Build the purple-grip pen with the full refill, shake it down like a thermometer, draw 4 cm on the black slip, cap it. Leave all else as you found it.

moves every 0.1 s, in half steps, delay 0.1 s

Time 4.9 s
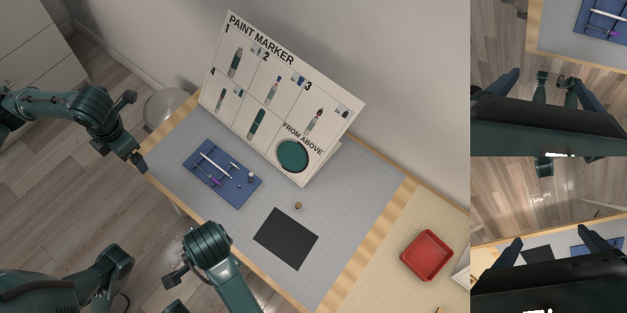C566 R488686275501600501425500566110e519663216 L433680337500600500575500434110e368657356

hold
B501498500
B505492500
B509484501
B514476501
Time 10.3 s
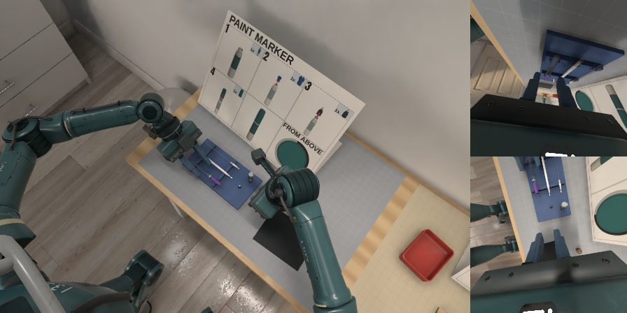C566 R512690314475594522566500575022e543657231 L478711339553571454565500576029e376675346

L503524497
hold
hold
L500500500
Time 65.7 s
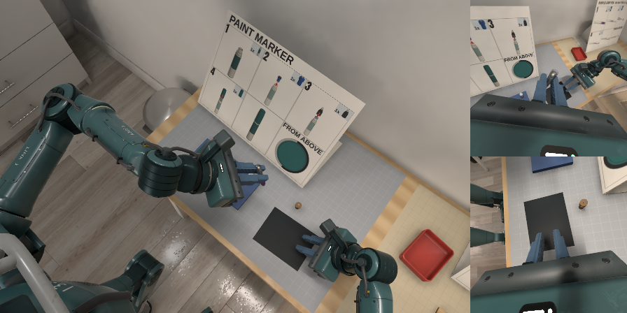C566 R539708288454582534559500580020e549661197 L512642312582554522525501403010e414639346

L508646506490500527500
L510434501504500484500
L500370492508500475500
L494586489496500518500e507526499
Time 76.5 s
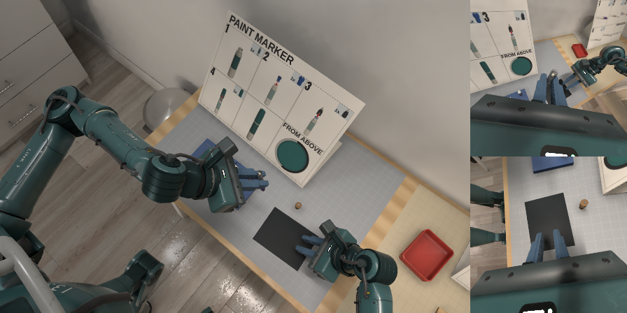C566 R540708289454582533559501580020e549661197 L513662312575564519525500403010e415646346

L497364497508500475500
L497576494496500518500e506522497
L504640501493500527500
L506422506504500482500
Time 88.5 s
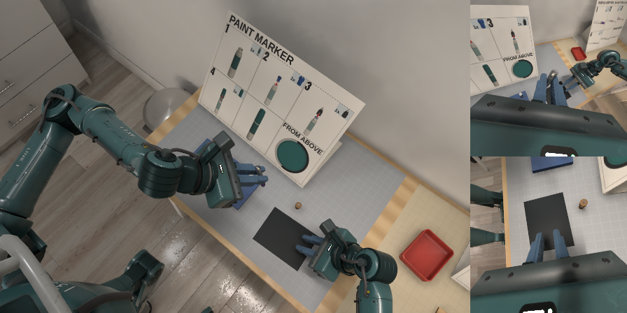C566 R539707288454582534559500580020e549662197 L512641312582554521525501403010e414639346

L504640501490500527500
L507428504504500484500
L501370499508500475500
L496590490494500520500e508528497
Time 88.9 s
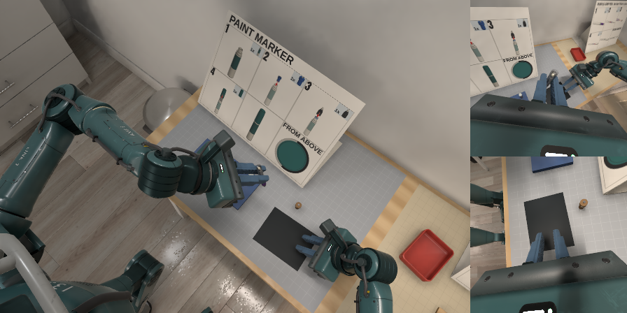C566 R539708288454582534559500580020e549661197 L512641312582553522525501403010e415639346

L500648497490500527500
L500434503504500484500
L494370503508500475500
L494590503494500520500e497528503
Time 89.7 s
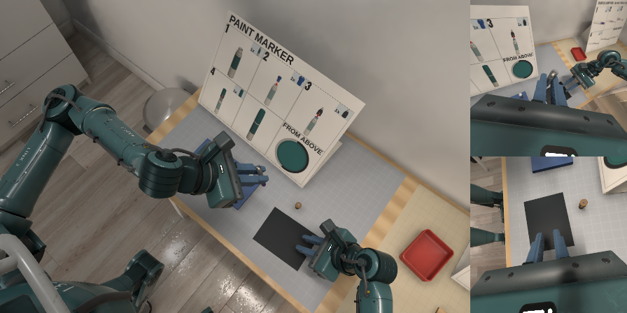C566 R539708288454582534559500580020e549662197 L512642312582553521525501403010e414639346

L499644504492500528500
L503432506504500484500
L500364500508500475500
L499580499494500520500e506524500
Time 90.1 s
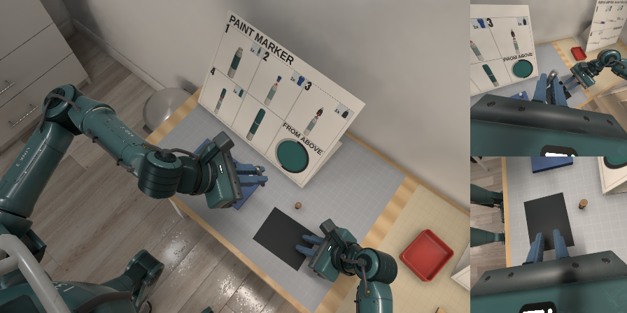C566 R539708288454582534559500580020e549662197 L512642312582553522525501403010e414639346

L508644508490500527500
L510430510504500484500
L503370506507500476500
L493584501494500520500e499526501
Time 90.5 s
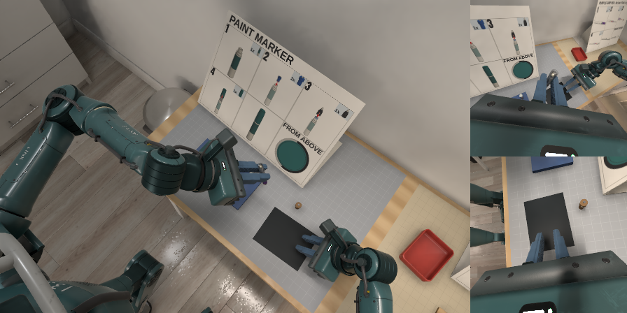C566 R539708288454582534559500580020e549661197 L513642313582554521525501403010e414640346

L497648506492500525500
L501428504506500483500
L500364492508500477500
L497576483494500520500e513518496
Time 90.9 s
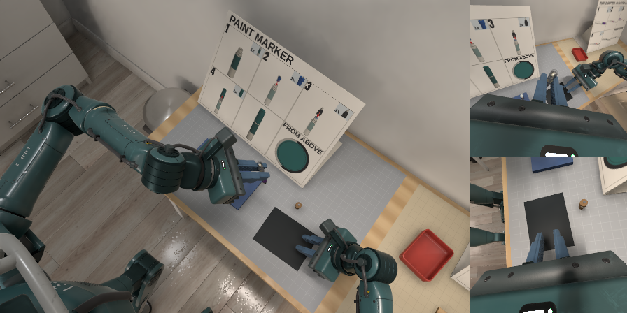C566 R539708288454582534559500580020e549661197 L513642313582554521525501403010e414640346

L504640490490500527500
L504426496504500484500
L499364493508500475500
L494588492494500520500e503526500
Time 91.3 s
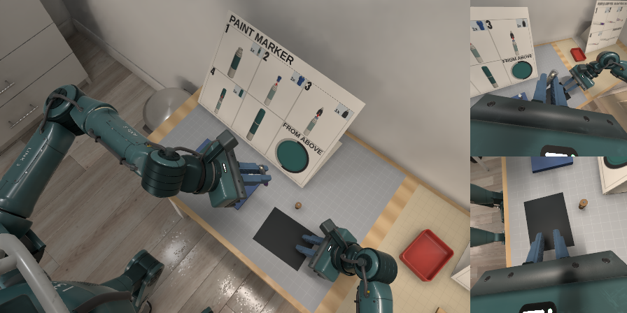C566 R539708288454582534559500580020e549661197 L513642312582553521525501403010e415639345

L500646500490500527500
L503424500504500484500
L497360494
L493582493496500518500e507526499
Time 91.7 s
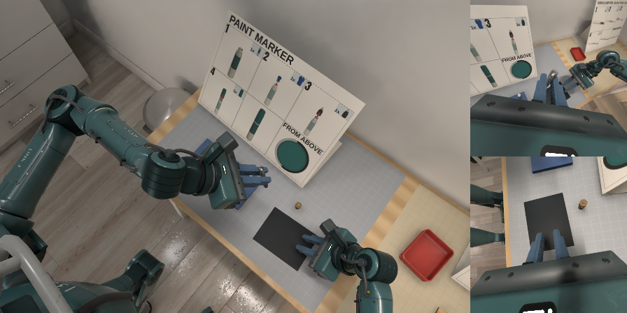C566 R539707288454582534559500580020e549662197 L513641311582553521525501403010e415639345

L500646503
L500422503504500484500
L494360500508500475500
L490582504496500518500e496526504
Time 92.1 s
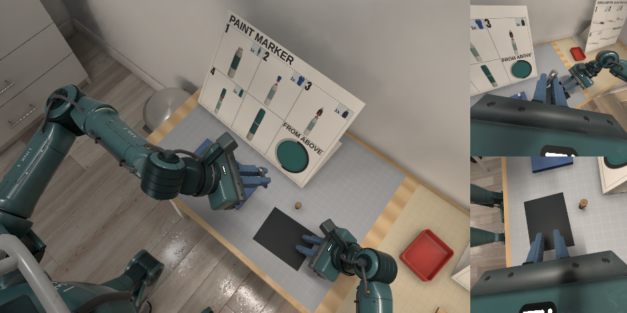C566 R539708288454582534559500580020e549662197 L513641311582553521525501403010e415639345

Re500500500 L499650513490500527500
L506432508504500484500e490474501
L501368499
L494574494496500518500
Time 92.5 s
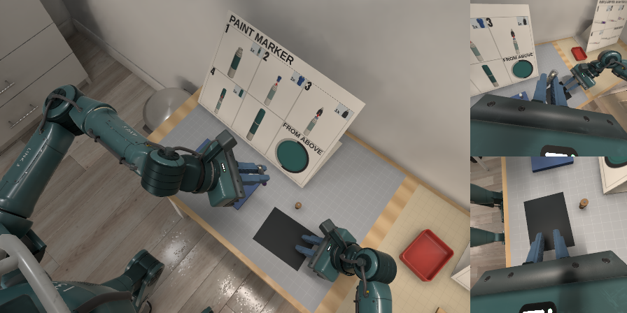C566 R539708288454582534559500580020e549662197 L513642312582553522525501403010e414638346

L497646500490500527500
L503434503504500484500e499474499
L501286499513500459500
L499358496508500475500
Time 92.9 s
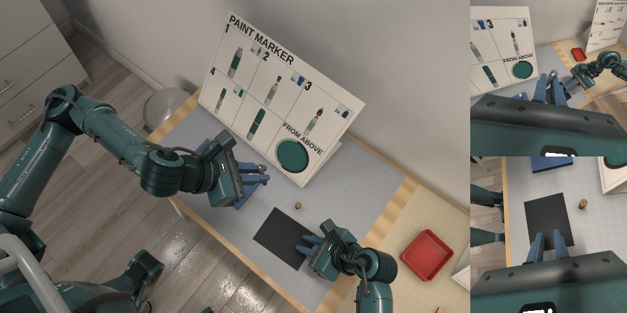C566 R539707288454582534559500580020e549661197 L513637313584550522525501403010e414637346

hold
L503504503
L499502499500500500500
L499582501496500516500
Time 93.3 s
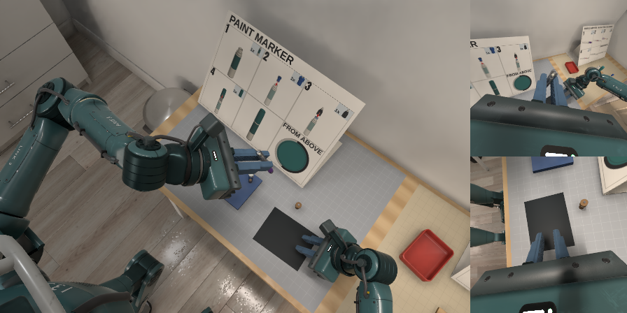C566 R540708288454582533559501580020e549661197 L514632313585547523525501403010e414636345

L497724503486500545500e504578504
L497674503
L500424503504500484500
L494362497508500475500
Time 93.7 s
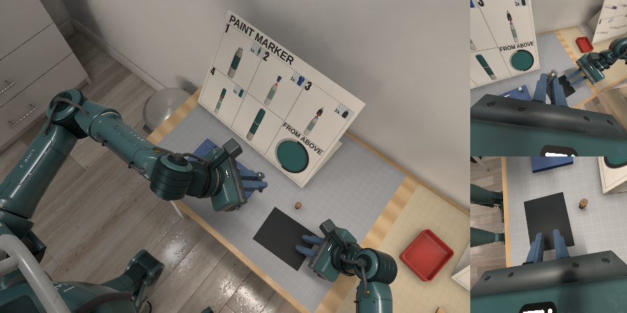C566 R540708289454582533559501580020e549662197 L514651314579558520525500403010e414643346

L486574492496500518500e497520503
L493636499492500528500
L504426504504500484500
L501366501
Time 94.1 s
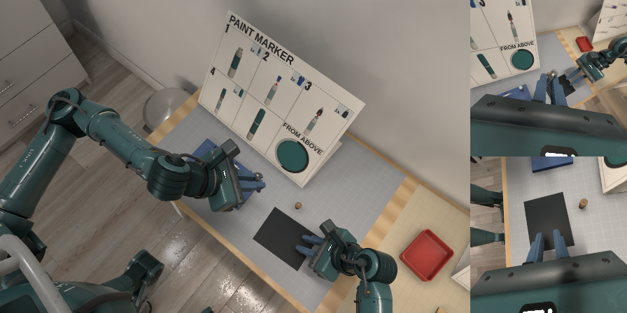C566 R540708289454582533559501580020e549662197 L513651313579558521525500403010e414642346

Re499500499 L494586500494500517500e499530501
L499650507492500528500
L504436504504500484500
L500364494508500475500
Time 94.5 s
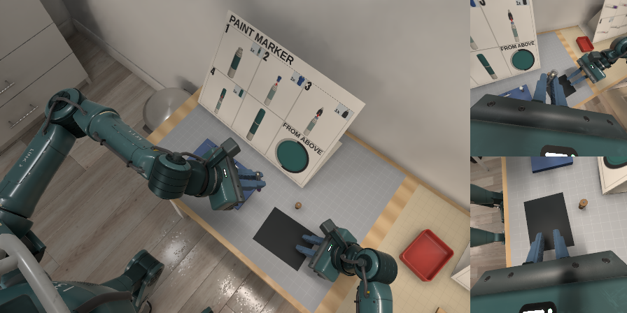C566 R540708289454582533559501580020e549662197 L513652314579558521525500403010e414643346

L489570489496500518500e503518500
L496634499492500528500
L506426506504500484500
L507370501
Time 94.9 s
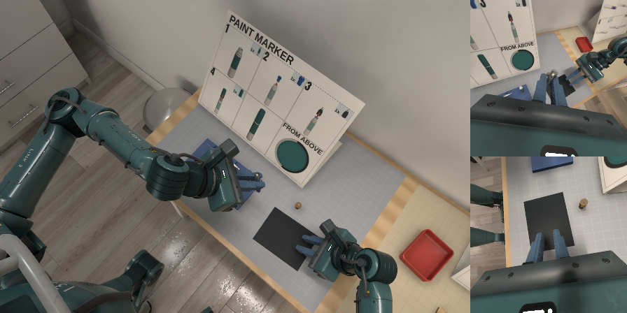C566 R540708289454582533559501580020e549662197 L513650314579558521525501403010e414642346

L500586497494500520500e506528500
L500640500490500527500
L499430499504500484500
L494366492508500475500
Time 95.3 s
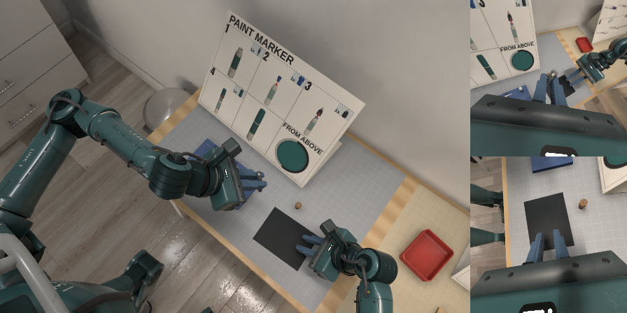C566 R540708289454582533559501580020e549662197 L513650313579557521525500403010e414643346

L493590484494500520500e507526499
L503650492492500528500
L507432499504500484500
L500366500508500475500
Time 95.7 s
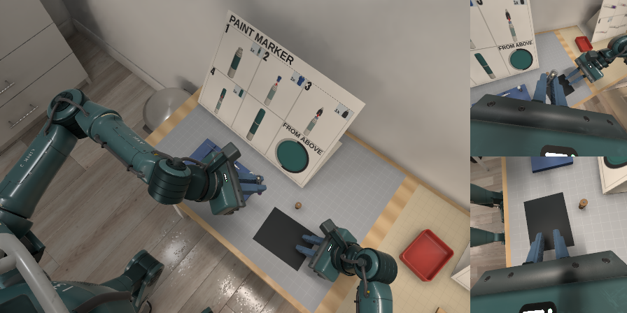C566 R540708289454582533559501580020e549662197 L513652312579558521525500403010e415643346

L493580499496500518500e501526501
L500642503492500528500
L507428501504500484500
L501362499508500475500
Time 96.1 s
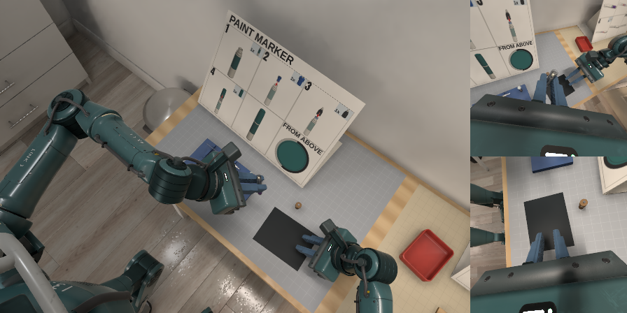C566 R540708289454582533559501580020e549661197 L514651312579558521525501403010e415643346

L489576500496500518500e494522503
Re501504499 L494642508490500527500
L506434511503500486500
L504366501
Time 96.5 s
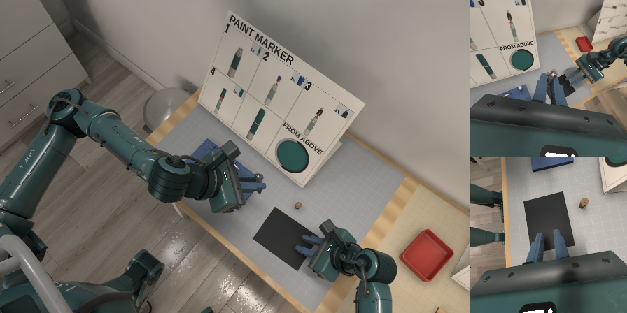C566 R540708289454582533559501580020e549662197 L513651313579558521525500403010e414642346

L496580496496500518500
L500636503490500527500
L507418504504500484500e499466499
L503360503508500475500
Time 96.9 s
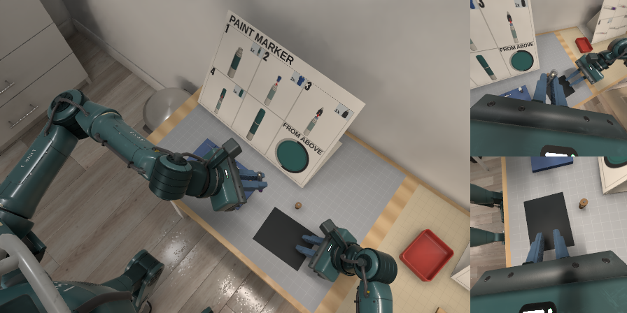C566 R540708289454582533559501580020e549661197 L514650314579557521525500403010e415642346

L493584504494500520500
L500652511492500528500
L507444504504500484500e496478499
L506376494508500475500
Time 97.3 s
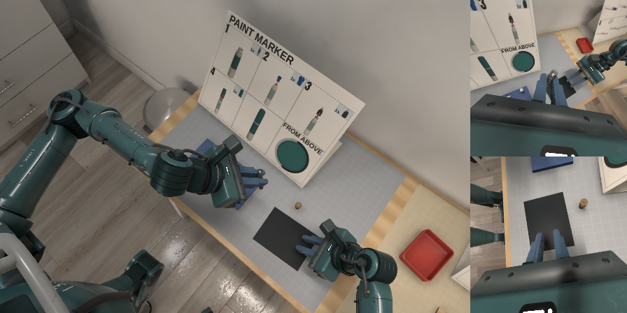C566 R540708289454582533559501580020e549662197 L514651315579557521525500403010e414643346

L499588493494500520500
L501642501492500528500
L499422501504500484500e494470500
L492358497508500475500
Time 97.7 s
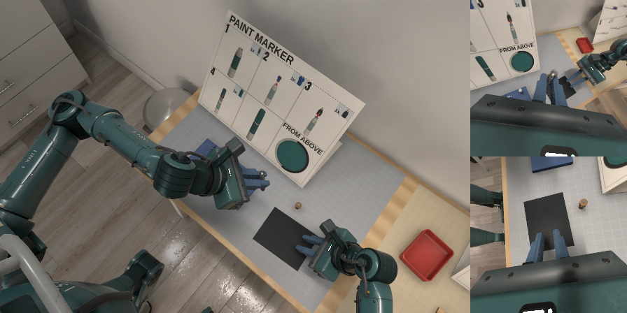C566 R540708289454582533559501580020e549662197 L515651314579558521525501403010e415643346

L487578499494500520500
L496644504490500527500
L499426499504500484500e494472500
L493368487
